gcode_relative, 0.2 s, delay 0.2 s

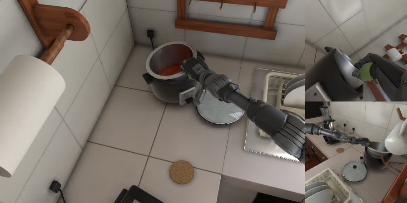R 663 -568 1106, 34 -48 -81, 69 -45 56, 1, tips 17 49 111, 25 66 113, 7 65 114, -12 48 56, -26 46 51. Camera 480 201 1979, 25 -54 -80, -95 -30 -10

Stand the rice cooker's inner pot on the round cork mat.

G91 G1 X-5.3 Y2.7 Z-5.6 A2.5 B4.2 C0.0 S0.0
M100 (thumb) -1.1 -0.4 1.3
